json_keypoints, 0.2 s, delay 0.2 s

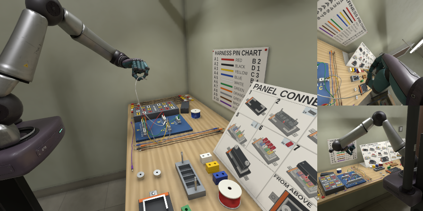R 523 209 285, 16 -59 -79, 71 -49 51, 0, tips 18 37 106, 19 54 108, 6 45 63, -10 43 56, -22 42 51. Base. Camera 482 -495 405, 13 93 -35, 98 -18 -12
{"arm": {"points": [504.5, 279.8, 380.3, 516.3, 213.8, 280.3, 530.5, 204.0, 290.4], "thumb": [17.9, 37.3, 106.1], "index": [18.9, 53.6, 108.1], "middle": [6.4, 44.9, 63.2], "ring": [-9.7, 42.8, 56.0], "little": [-21.9, 41.8, 50.7]}, "base": [0.0, 0.0, 0.000]}

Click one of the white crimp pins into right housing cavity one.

{"arm": {"points": [513.8, 258.1, 466.7, 545.2, 212.5, 359.8, 555.1, 198.7, 370.4], "thumb": [18.0, 44.6, 102.3], "index": [20.4, 46.2, 103.3], "middle": [6.3, 44.8, 63.8], "ring": [-9.8, 43.0, 55.8], "little": [-21.4, 41.4, 51.3]}}
